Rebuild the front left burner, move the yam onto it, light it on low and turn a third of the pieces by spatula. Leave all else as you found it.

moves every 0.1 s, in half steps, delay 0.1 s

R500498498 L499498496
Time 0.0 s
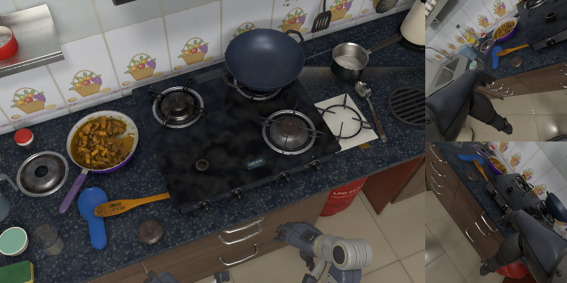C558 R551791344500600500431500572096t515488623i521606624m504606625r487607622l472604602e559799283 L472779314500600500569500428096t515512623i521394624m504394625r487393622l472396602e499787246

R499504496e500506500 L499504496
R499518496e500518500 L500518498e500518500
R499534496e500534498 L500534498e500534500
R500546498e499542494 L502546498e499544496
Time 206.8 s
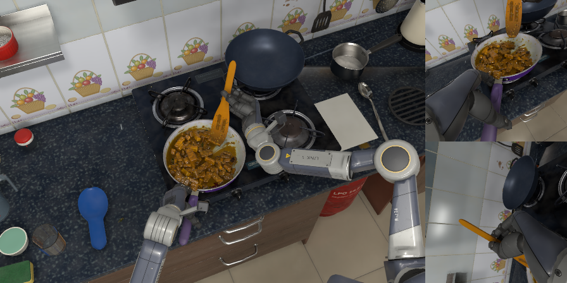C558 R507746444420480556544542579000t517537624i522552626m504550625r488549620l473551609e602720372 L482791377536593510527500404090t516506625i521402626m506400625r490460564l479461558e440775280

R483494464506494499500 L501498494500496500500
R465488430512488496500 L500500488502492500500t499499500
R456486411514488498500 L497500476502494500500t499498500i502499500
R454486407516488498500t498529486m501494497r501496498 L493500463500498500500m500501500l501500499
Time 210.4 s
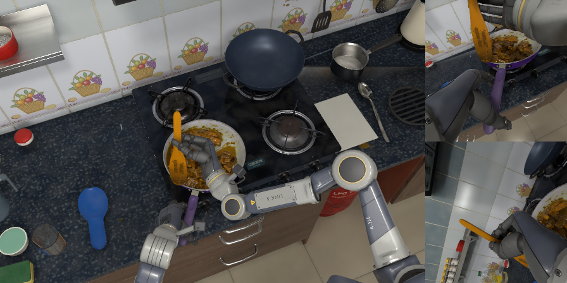C558 R474748407409473531526520595000t516537624i521552626m504550626r488548620l473551609e579724369 L479792365536592512531500405089t516506625i523400625m506403625r491460565l479461559e440778268

R524510531
R524514531
R526512533
R527510535
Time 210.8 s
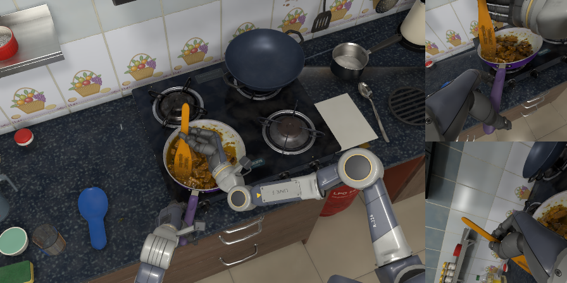C558 R479750414409473531526520594000t516537624i521552626m504550625r489547619l473551609e583726370 L479792365536593512531500405089t516506625i523400625m506403625r491460565l479461559e440778268

R529508537
R526502533502500500500
R519490524t499530486r499502501
R511476511
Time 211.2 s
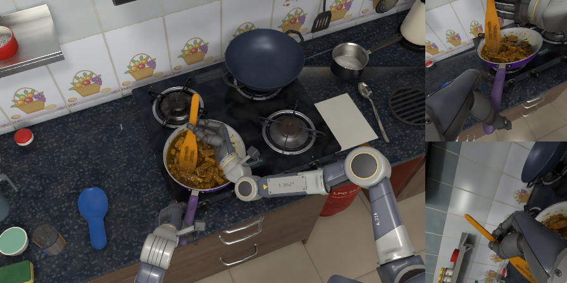C558 R484751422409473531526520594000t516537624i521553626m504549625r489545619l473551609e588727372 L479792365536593512531500405089t516506625i523400625m506403625r491460565l479461559e440778268

R513460508t498529486r500498499
R518452512500502500500
R530460526496506501500
R542476543492510501500e520478495
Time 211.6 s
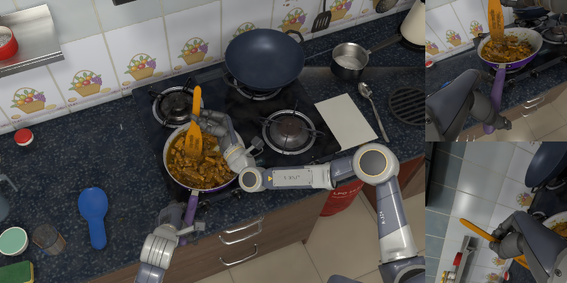C558 R486743425409473532527520594000t515537624i521552626m504550626r488549620l473551609e591722371 L479792365536592512531500405089t516506625i523400626m506403625r491460565l479461559e440778268

R544490547492512501500t499529487i498480491r501495498 L504500499
R535498538492510503500
R521500521
R509500505498502500500
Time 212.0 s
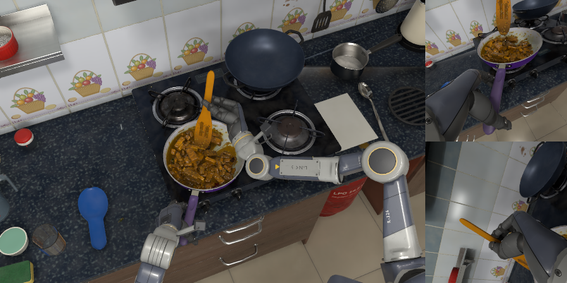C558 R494742435412474540534526591000t515537624i521552626m504550626r488548620l473551609e595719371 L479792365536593512532500405089t516506625i523400626m506403625r491460565l479461559e439778268

hold
Rm500495497r501494497
R504498501500502500500t500532484i498478489m500494497 L502498500
R519498522500516498500t500534482i498477488m501493496 L503498508
